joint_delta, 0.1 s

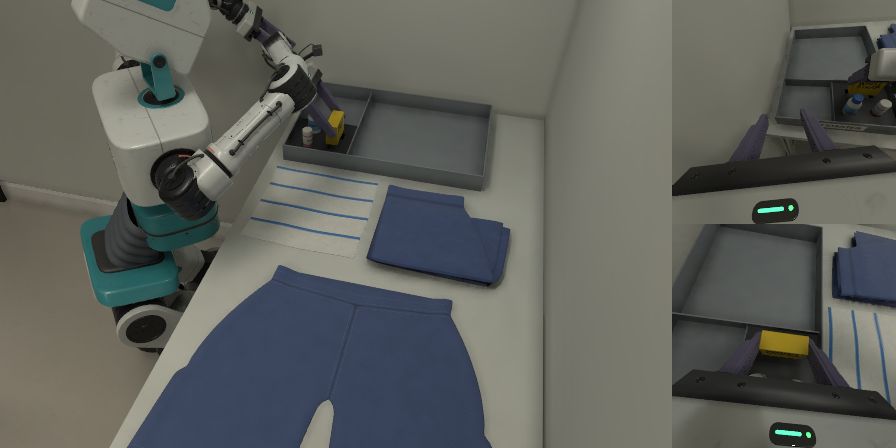R joints 116 -13 -106 73 -91 97 121, 514 33 84, 46 -39 -80, -65 -76 0, 78. L joints 106 88 -82 121 -86 61 12, 499 317 172, 70 -32 -64, -43 -90 -1, 60. Torso joints 193. Base. Camera -79 -1203 1009, 31 65 -69, 90 -43 1

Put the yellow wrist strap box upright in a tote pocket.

R492499494499494494503496 B500500500
